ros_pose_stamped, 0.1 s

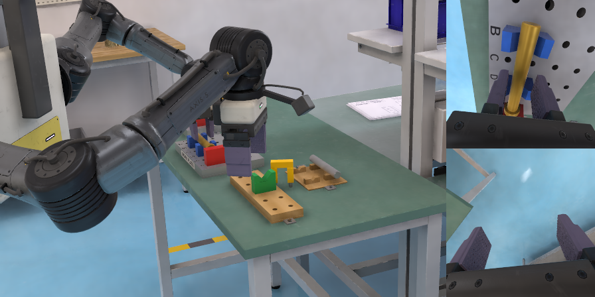R 576 -159 305, 0 0 -100, 0 -100 0, 94. L 248 594 79, 0 0 -100, 82 58 0, 34. Base. Camera 846 -1174 699, -27 90 -34, 96 27 -7
right_pose: {position: {x: 0.5757, y: -0.1593, z: 0.3048}, orientation: {x: 1.000, y: 0.000, z: 0.000, w: 0.000}}
right_gripper: {position: 0.0940}
left_pose: {position: {x: 0.2476, y: 0.5943, z: 0.0786}, orientation: {x: 0.459, y: 0.889, z: 0.000, w: 0.001}}
left_gripper: {position: 0.0343}
base: {forward: 0.0000, left: 0.0000, turn_left: 0.000}

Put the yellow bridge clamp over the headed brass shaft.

right_pose: {position: {x: 0.5759, y: -0.1593, z: 0.3050}, orientation: {x: 1.000, y: 0.000, z: 0.000, w: 0.000}}
left_pose: {position: {x: 0.2705, y: 0.5800, z: 0.1066}, orientation: {x: 0.474, y: 0.880, z: 0.000, w: 0.001}}
left_gripper: {position: 0.0743}
base: {forward: -0.0001, left: -0.0001, turn_left: 0.000}
